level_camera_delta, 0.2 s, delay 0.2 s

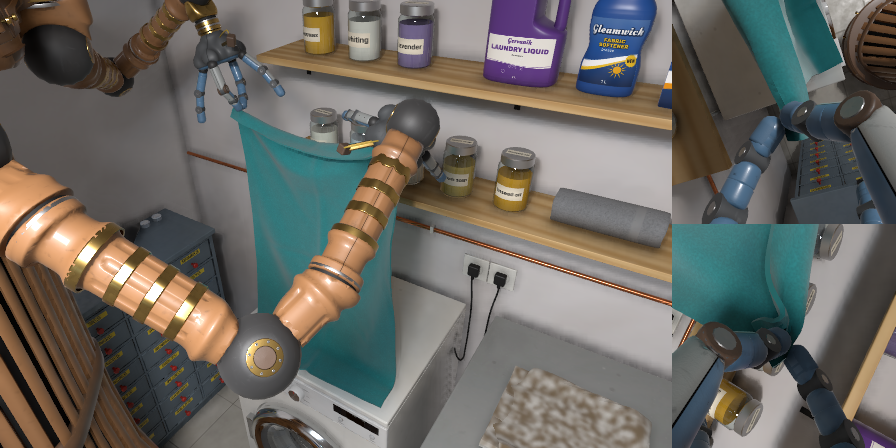R 106 442 979, -2 51 86, 57 -70 42, 1, tips 0 -6 177, 116 0 177, -1 14 178, -124 0 174. L -261 427 1226, 29 93 -21, -20 -15 -97, 0, tips 0 10 176, 116 0 177, 3 -9 176, -115 0 177. Camera 2014, -2 55 84, 100 3 0

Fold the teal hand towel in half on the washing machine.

R531548545503509485499t500518488i500500500m500471479r494500496 L529548545533502493500t500484489i500500499m496524482r500500500
